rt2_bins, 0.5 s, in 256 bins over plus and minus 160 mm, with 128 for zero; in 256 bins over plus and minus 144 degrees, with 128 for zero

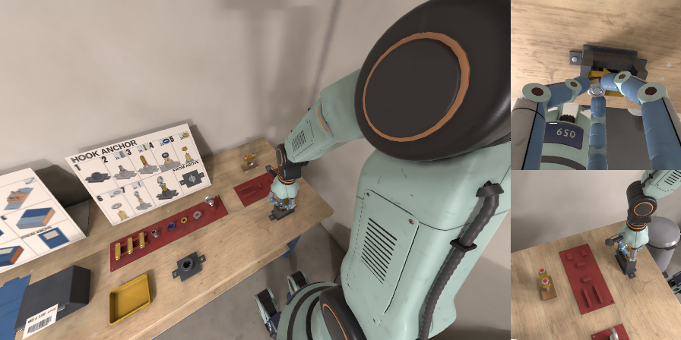R 316 -55 97, 0 0 -100, -30 -95 0, 16, tips 0 -16 146, 16 6 147, -12 10 146. Base. Camera 46 178 675, 60 -27 -75, -41 -91 0

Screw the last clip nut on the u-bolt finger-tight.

0 128 128 128 128 128 128 193 128 120 128 133 132 128 120 130 128 128 128 128
